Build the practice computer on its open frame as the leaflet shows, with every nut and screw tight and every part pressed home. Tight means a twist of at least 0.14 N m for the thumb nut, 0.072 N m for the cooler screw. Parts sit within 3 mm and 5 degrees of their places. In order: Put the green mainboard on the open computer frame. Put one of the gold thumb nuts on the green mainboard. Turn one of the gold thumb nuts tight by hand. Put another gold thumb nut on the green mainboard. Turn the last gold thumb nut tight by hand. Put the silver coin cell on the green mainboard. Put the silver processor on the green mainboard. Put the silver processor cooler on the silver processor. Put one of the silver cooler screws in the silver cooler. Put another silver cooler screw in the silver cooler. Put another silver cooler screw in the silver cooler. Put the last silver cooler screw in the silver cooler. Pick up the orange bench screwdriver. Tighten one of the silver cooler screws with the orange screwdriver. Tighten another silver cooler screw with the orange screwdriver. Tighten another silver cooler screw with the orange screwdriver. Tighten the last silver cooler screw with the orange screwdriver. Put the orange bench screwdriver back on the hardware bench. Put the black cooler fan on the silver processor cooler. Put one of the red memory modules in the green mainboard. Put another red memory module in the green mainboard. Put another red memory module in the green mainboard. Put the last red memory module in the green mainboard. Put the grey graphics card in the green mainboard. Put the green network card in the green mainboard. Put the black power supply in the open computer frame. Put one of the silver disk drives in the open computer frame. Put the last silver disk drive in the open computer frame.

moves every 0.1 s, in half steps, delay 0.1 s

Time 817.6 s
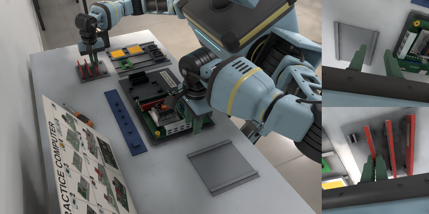C542 R414679521500600500408500460005e464628580 L515648388500600501460499592039e572598335

R500472500
R500466500
R503464498500498500500
R506464494500496500500
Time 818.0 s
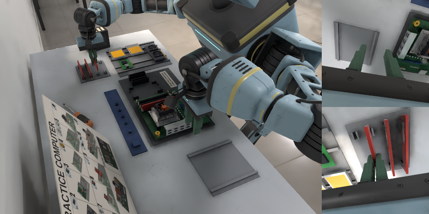C542 R414672521500600500409499459005e464625579 L515648388500600501460499592039e572598335

R513470490502492499500
R518478484500486500500
R527490479500482500500
R532496476500480500500
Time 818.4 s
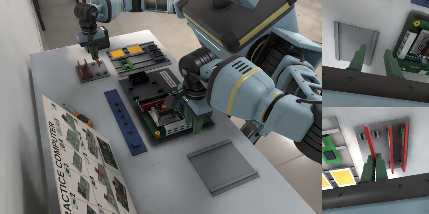C542 R419667517499600500414500449005e463624579 L515648388500600501460499592039e572598335

R531500474500478500500
R530500472499478498500
R531502474499478498500
R533502473500478500500
